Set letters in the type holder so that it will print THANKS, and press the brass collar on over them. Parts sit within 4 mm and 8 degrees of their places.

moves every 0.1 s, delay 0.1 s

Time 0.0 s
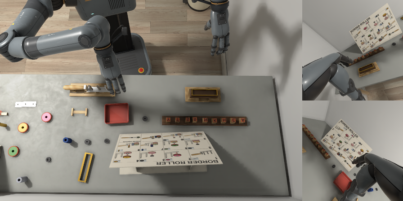C575 R464707330500600500526500403096t517487622i529606624m506607625r482607621e370679349 L560702369500600500474500597096t517513622i529394623m506393625r482393621e566714459

hold
R500500501
R499500502 B501500500
R499500503 B503500500
R499500504 B505500500
R499500506 B507500500
R498500508 B508500500
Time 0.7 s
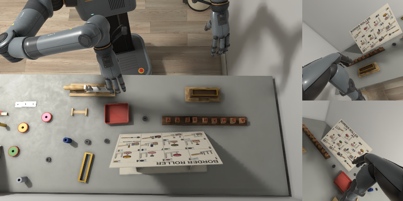C575 R464707330500600500526500403096t517487622i529606624m506607625r482607621e370679348 L560702368500600500474500597096t517513622i529394623m506393625r482393621e566714458

R497500509 B509500500
R497500510 B510500500
R497499511 B511500500
R497499512 B513500500
R496500513 B514500500
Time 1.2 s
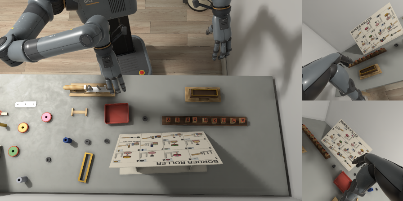C575 R463707330500600500526500403096t517487622i529606624m506607625r482607621e370678344 L561702363499600500474500597096t517513622i529394623m506393625r482393621e567714453

R496501514 B514500500
R495500515 B515500500
R495499516 B516500500
R496500516 B517500500
R496501517 B517500500
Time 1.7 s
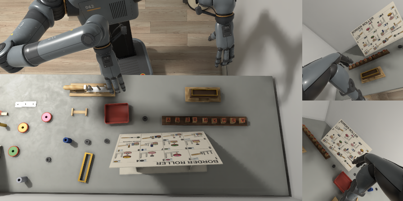C575 R463706331500600500526500403096t517487622i529606623m506607625r482607621e371677335 L564702355499600500474500597096t517513622i529394623m506393625r482393621e570714444

R496500516 B517500500
R496500517 B517500500
R495500517 B517500500
R495500516 B516500500
R496500516 B516500500
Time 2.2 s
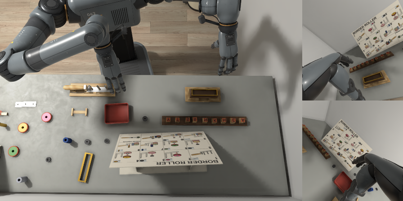C575 R463707331500600500526500403096t517487622i529606623m506607625r482607621e373676328 L566702347499600500474500597096t517513622i529394623m506393625r482393621e572714436

R496499516 B516500500
R496499515 B515500500
R496500514 B514500500
R496500513 B513500500
R496500513 B512500500
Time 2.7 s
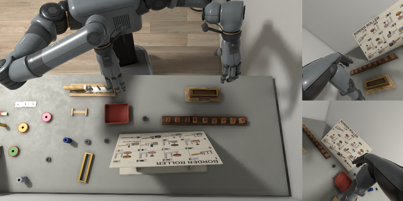C575 R463707331500600500526500403096t517487622i529606623m506607625r482607621e376675321 L568702339499600500474500597096t517513622i529394623m506393625r482393621e574714429

R497500511 B511500499
R498500509 B510500499
R498500509 B509500500
R498500507 B507500500
R498499506 B506500500
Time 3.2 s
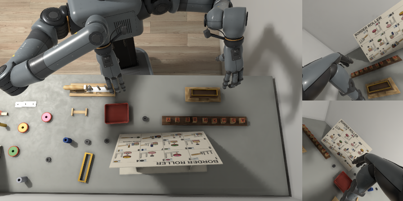C575 R463707331500600500526500403096t517487622i529606623m506607625r482607621e379674314 L569702333499600500474500597096t517513622i529394623m506393625r482393621e575714422

R498499505 B504500500
hold
R500500501 B501500500
R500500501
hold
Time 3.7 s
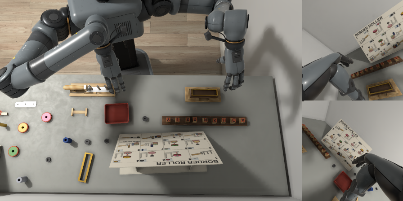C575 R463706331500600500526500403096t517487622i529606623m506607625r482607621e380674313 L570702331499600500474500597096t517513622i529394623m506393625r482393621e576714421

hold
Lm500501500
Lm500515500r501508501
Lm500547486r503537497
Li500501500m500555466r505562472
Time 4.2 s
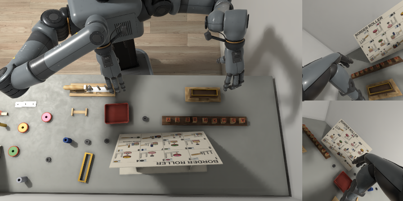C575 R463707331500600500526500403096t517487622i529606623m506607625r482607621e380674313 L570702331499600500474500597092t517513622i529394623m506413623r483406622e576714421

Lm500542454r504555453
Lm500518465r502528452
hold
Lm500502494r500500490
Lr500500496
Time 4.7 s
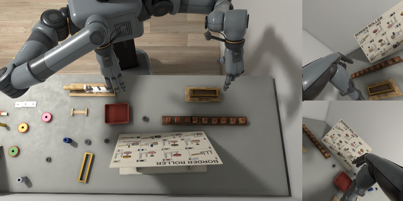C575 R463707331500600500526500403096t517487622i529606623m506607625r482607621e380674313 L570702331499600500474500597071t517513622i529395624m506456576r487460569e576714421

L499501499t500495501i499507501
L498502499
L495504497t500491501i499511501
L492506494t500492501
L489508492t500488500i499510500
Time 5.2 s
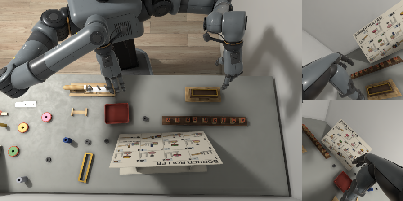C575 R463707331500600500526500403096t517487622i529606623m506607625r482607621e380674313 L568704330499600500474500597056t517504623i528406625m506456575r487460567e576714421

L487511490500501500500t500487500i499513500
L484513488t500488500i499513500
L482514485t500487500i499513500
L480516484t500488500i499511500
L478519482500501500500t500490500i500505500
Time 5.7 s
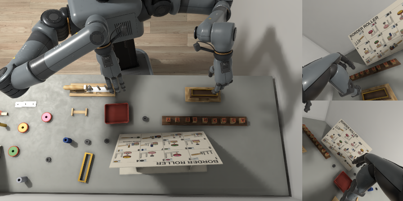C575 R463707331500600500526500403096t517487622i529606623m506607625r482607621e380674313 L559711323500600501475499597028t517485624i526425625m506456575r487460567e576713419

L477521482t500502500i500501500
L476522482499501500500t500496499i499509498m500500499r500499499
L476524482t500501500i500502500m500500501r500499500
L477526481499501500500t500496500m500500501
L478527481500502500500t500492499i499505499m500500499r500501500
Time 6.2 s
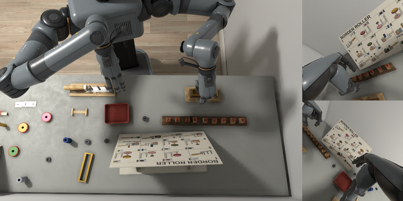C575 R463707331500600500526500403096t517487622i529606623m506607625r482607621e380674313 L548722314500600501476499597021t517481623i526431624m506456575r487459566e577710415

L479528481t501482497i499516496m500500497r500500497
L480528482499501501500t500499500i500501500m500500499r500501500
L481529484t500505501i501492502m500500501r500500501
L483529486499501500500
L485529486
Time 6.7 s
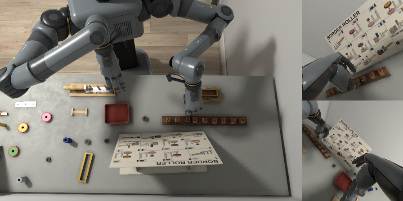C575 R463707331500600500526500403096t517487622i529606623m506607625r482607621e380674313 L536739304500600501479499598017t517477623i526431625m506456574r487460566e575716403

L488528487500501500500
L491527489
L494524491499501500500
L495523493
L496520495
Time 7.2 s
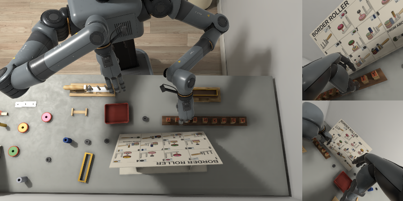C575 R463707331500600500526500403096t517487622i529606623m506607625r482607621e380674313 L532753298500600500480500598019t517478623i526429625m506456575r487460566e572724399

L498517496
L500513496
L500509498
L500505500500501500500
L500502500
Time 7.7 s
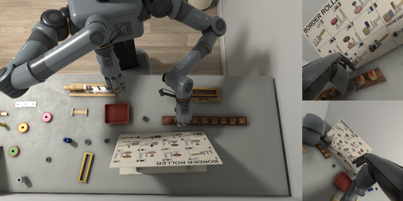C575 R463707331500600500526500403096t517487622i529606623m506607625r482607621e380674313 L531760297500600500481500598019t517478623i526429625m506456575r487460566e571727399

hold
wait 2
L500502501
L500505501499499500500
L500509501
L500511501499499500500
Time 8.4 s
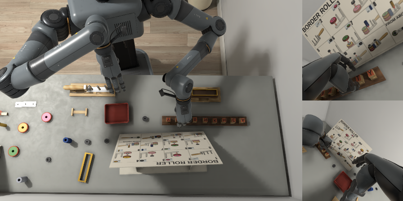C575 R463707331500600500526500403096t517487622i529606623m506607625r482607621e380674313 L531761297500600500480500598019t517478623i526429625m506456575r487460566e571727399

L500511501
L499511501499499501500
L500509500
L500506500499500500500
hold
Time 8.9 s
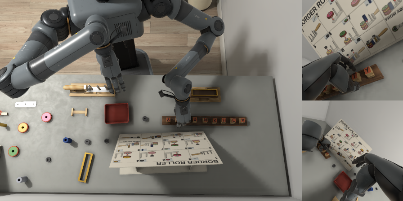C575 R463707331500600500526500403096t517487622i529606623m506607625r482607621e380674313 L531767297499600498479501598019t517478623i526429625m506456575r487460566e570730401

hold
hold
Lt500495500i500505500
hold
Li500506500
Lt500496500i500506500
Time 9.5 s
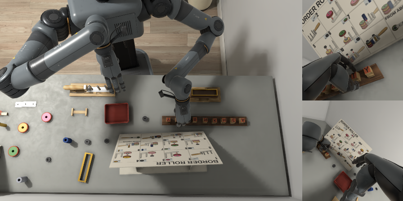C575 R463707331500600500526500403096t517487622i529606623m506607625r482607621e380674313 L531767297499600498479502598013t517474623i525433625m506456575r487460566e570730402

Li500506500
Lt500497500i500506500
Lt500496500i500506500
Lt500496499i500505498
Lt501491498i500509496m500500497r500500497
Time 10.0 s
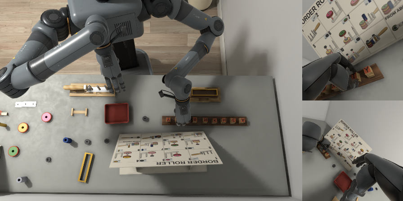C575 R463707331500600500526500403096t517487622i529606623m506607625r482607621e380674313 L531767297499600498479502598007t517472624i525439626m506456575r487460566e570730402

Lt501487496i499512494
Lm500500497r500500497
Lt502487496i499512496m500500497r500500497
Lt503487497m500500497r500500497
Lt504488497m500500497r500500497
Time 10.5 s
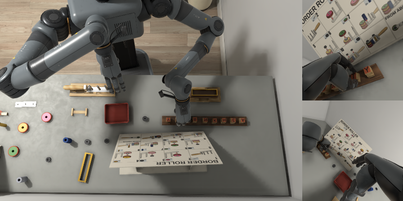C575 R463707331500600500526500403096t517487622i529606623m506607625r482607621e380674313 L531767297499600498479502598005t515470623i525440624m506456570r487460562e570730402

hold
L500499500i499513495m500500497r500499497
L501496501
L501491502499499500500
L502486503m500500497r500499498
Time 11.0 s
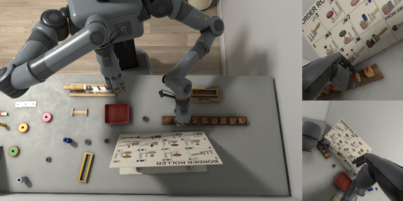C575 R463707331500600500526500403096t517487622i529606623m506607625r482607621e380674313 L531766297499600498479502598005t516470623i525440625m506456566r487459558e570730402

L503481506500499500500
L506478510500499500500
L509478515500498500500
L513479520500498500500
L516483524500498500500e509478527
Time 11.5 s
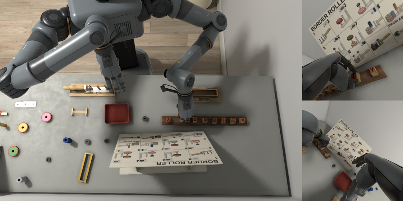C575 R463707331500600500526500403096t517487622i529606623m506607625r482607621e380674313 L534756303499600497476503597005t516470623i525440625m506456564r487458556e574723408

L518487526500498500500
L519491528500498500500
L520494529500498500500
L519497529500498500500
L519501530500498500500e493488540
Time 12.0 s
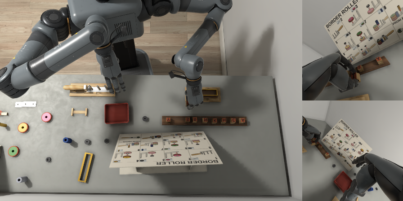C575 R463707331500600500526500403096t517487622i529606623m506607625r482607621e380674313 L545750317499600496473504596005t516470623i525440625m506456564r487458556e575712428

L520504527500497500500e495465537
Re501500500 L515506520e498439524
L509507515e497443515
L506508513e494466509
L506511512501499500500t505487497m500499500r500499500e496483511
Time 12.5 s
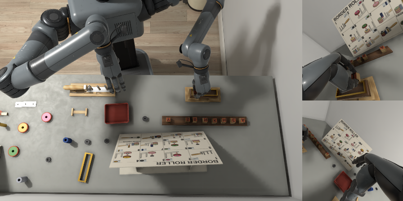C575 R463707331500600500526500403096t517487622i529606623m506607625r482607621e380674313 L552752328499600495470504595005t516470623i525440625m506456564r487458556e573694440

L505511511e496492506
L503509506e499496504
L501506502500499500500e500499501
L501503500
hold
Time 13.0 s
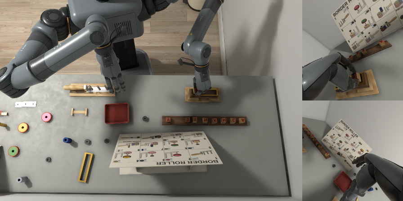C575 R463707331500600500526500403096t517487622i529606623m506607625r482607621e380674313 L554757332499600496469504595006t518471623i525440625m506455564r486457556e572689443

hold
hold
hold
Lt502487496
hold
hold
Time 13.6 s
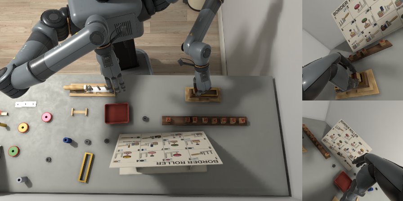C575 R463707331500600500526500403096t517487622i529606623m506607625r482607621e380674313 L554757332499600496469504595006t517471623i525440625m506455564r486457556e572689443

hold
L499499500500501500500
L499499499502503500500
L499500498503505499500
L499500498503505499500
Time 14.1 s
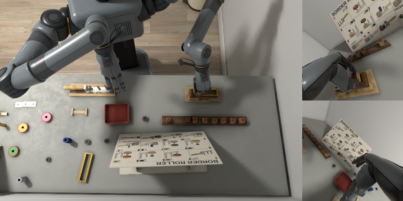C575 R463707331500600500526500403096t517487622i529606623m506607625r482607621e380674313 L554757332499600498472502596006t517470623i525440625m506455564r486457556e572688441

L499500499502504500500
L500500499501502500500
L500501500
L500502500
L500503500
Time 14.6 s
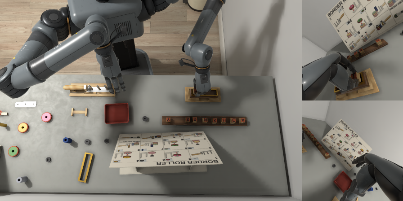C575 R463707331500600500526500403096t517487622i529606623m506607625r482607621e380674313 L554757331500600500476500597006t517470623i525440625m506455564r486457556e572687440

L500503500
L500503500
L499504500
L498504500
L498503500
